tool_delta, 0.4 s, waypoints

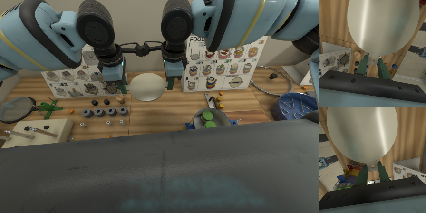R 39 322 289, 0 100 0, -9 0 100, 28. L -138 323 272, 0 100 1, 10 1 -100, 28. Base. Head -6 60. Camera 550, 0 87 50, 100 0 0

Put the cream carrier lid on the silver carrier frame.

R498476486500500500472 L500524488500500501490 B500500500 E501500
